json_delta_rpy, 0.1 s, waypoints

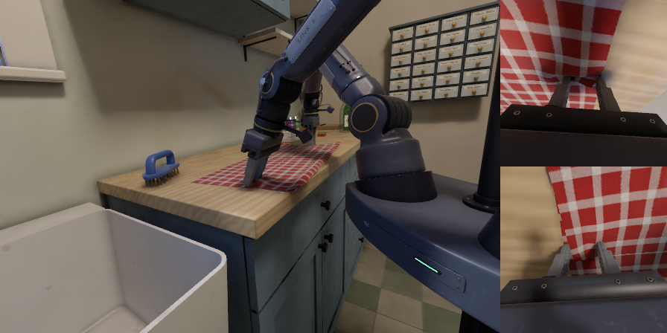R 16 -689 936, 0 1 -100, 64 77 0, 42. L 385 -223 938, 29 -24 -93, 64 77 1, 40. Camera 473 313 1095, -15 -96 -23, -98 17 -8

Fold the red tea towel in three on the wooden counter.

{"right": {"position": {"x": -2.8, "y": -3.6, "z": 4.0}, "rotation": {"roll": 0.0, "pitch": 0.0, "yaw": -0.5}}, "left": {"position": {"x": 2.6, "y": 3.5, "z": 2.0}, "rotation": {"roll": 0.1, "pitch": 0.0, "yaw": -0.3}, "grip": 0.38}}
